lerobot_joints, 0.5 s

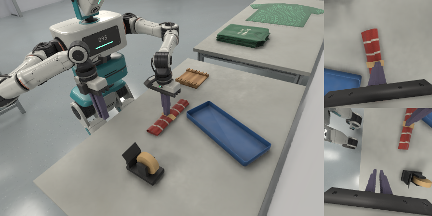R joints 92 53 -72 110 -86 105 141, 437 -244 129, 9 1 -100, 99 10 9, 12. L joints 90 5 -88 63 -90 91 -26, 537 4 29, 0 0 -100, -99 -11 0, 0. Torso joints 301. Base. Camera 1065 -519 659, -57 53 -63, 73 68 -8
{"right_j1.pos": 92.5, "right_j2.pos": 53.4, "right_j3.pos": -72.1, "right_j4.pos": 110.4, "right_j5.pos": -85.5, "right_j6.pos": 105.0, "right_j7.pos": 141.4, "right_grip.pos": 10, "left_j1.pos": 90.5, "left_j2.pos": 5.1, "left_j3.pos": -88.4, "left_j4.pos": 63.0, "left_j5.pos": -90.4, "left_j6.pos": 91.5, "left_j7.pos": -25.9, "left_grip.pos": 0, "t1.pos": 300.8, "forward.pos": 0.0, "left.pos": 0.0, "turn_left.pos": 0.0}

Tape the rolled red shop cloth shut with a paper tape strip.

{"right_j1.pos": 92.5, "right_j2.pos": 53.3, "right_j3.pos": -72.1, "right_j4.pos": 110.2, "right_j5.pos": -85.5, "right_j6.pos": 105.0, "right_j7.pos": 141.3, "right_grip.pos": 10, "left_j1.pos": 90.2, "left_j2.pos": 3.8, "left_j3.pos": -88.6, "left_j4.pos": 59.2, "left_j5.pos": -90.5, "left_j6.pos": 91.2, "left_j7.pos": -28.5, "left_grip.pos": 0, "t1.pos": 300.5, "forward.pos": 0.0, "left.pos": 0.0, "turn_left.pos": 0.0}
